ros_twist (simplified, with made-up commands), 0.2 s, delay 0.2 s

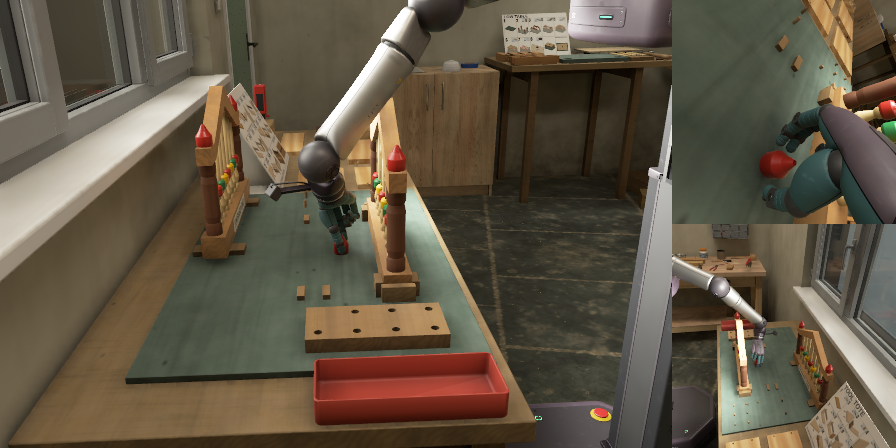R 550 -162 36, -25 1 -97, -1 -100 0, 46, tips 15 16 124, 23 77 125, 7 78 125, -10 40 66, -21 39 59. Base. Camera 583 987 510, -2 -94 -35, -100 3 -3

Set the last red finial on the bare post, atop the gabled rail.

twist: {linear: {x: 0.000, y: 0.000, z: 0.000}, angular: {x: 0.00, y: 0.00, z: 0.00}}
gripper: {position: 0.032}
thumb: {thumb_x: 0.001, thumb_y: 0.017, thumb_z: 0.000}
index: {index_x: 0.000, index_y: -0.019, index_z: 0.000}
middle: {middle_x: 0.000, middle_y: -0.019, middle_z: 0.000}
ring: {ring_x: 0.000, ring_y: 0.000, ring_z: 0.000}
little: {little_x: 0.000, little_y: 0.000, little_z: 0.000}
cmd_vel: {linear: {x: 0.000, y: 0.000}, angular: {z: 0.00}}
